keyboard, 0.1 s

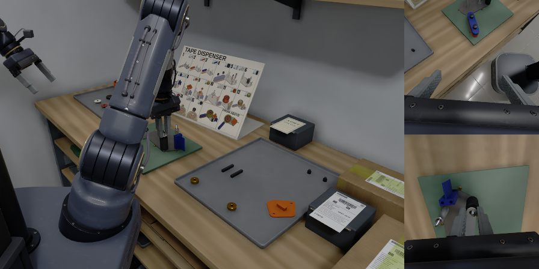R -130 524 987, 0 100 0, -76 0 -65, 19. L -548 382 1078, 57 82 -4, -7 0 -100, 110. Base. Camera 607, 0 47 88, 100 0 0

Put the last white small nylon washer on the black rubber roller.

R> s1 x9
